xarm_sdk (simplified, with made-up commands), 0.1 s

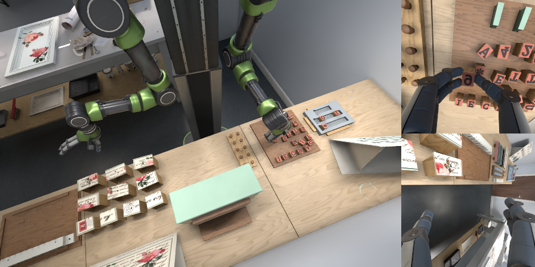R 217 -595 1082, 26 -72 -65, 22 -61 76, 126, tips 0 -75 146, 12 74 147, -12 74 147. L 258 329 930, 0 -4 -100, -24 97 -4, 18, tips 0 18 145, 12 -17 146, -12 -17 146. Base. Camera 611 -22 1799, -46 -2 -89, 15 98 -10
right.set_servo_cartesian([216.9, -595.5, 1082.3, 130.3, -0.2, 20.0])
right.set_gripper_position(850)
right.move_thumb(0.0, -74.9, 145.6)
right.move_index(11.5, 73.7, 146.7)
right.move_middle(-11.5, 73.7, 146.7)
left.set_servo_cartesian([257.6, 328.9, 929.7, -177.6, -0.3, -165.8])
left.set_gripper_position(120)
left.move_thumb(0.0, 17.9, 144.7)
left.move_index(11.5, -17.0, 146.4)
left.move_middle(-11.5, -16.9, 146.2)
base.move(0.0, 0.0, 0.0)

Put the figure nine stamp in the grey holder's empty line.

right.set_servo_cartesian([217.3, -595.4, 1082.3, 130.3, -0.1, 20.0])
right.move_index(11.5, 73.6, 146.8)
right.move_middle(-11.5, 73.6, 146.8)
left.set_servo_cartesian([298.8, 376.9, 929.0, -177.7, -0.2, -166.3])
left.set_gripper_position(22)
left.move_thumb(0.0, 10.9, 142.4)
left.move_index(11.5, -11.7, 145.0)
left.move_middle(-11.5, -11.6, 144.8)
base.move(0.0, 0.1, 0.0)
